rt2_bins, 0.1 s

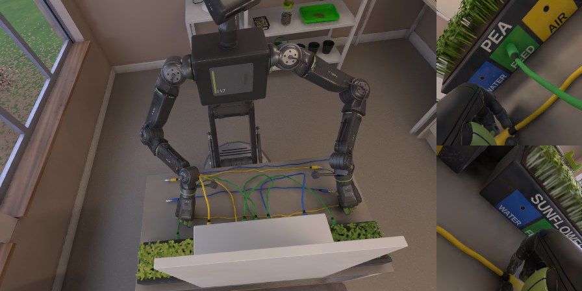R 502 -245 0, 5 -19 -98, 99 -13 7, 3, tips 17 33 107, 19 58 109, 7 44 74, -10 40 66, -21 40 59. L 514 405 -2, 5 19 -98, -100 -5 -6, 3, tips 17 -32 107, 18 -58 109, 6 -43 74, -10 -41 66, -22 -39 60. Base. Camera 830 -43 1035, -55 -4 -83, 7 99 -10

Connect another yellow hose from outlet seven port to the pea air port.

0 128 128 129 128 128 128 255 128 134 125 129 123 125 128 128 127 128 128 127 128 128 127 128 128 129 128 128 128 255 129 122 125 129 133 125 128 128 127 128 128 126 128 128 127 128 128 128
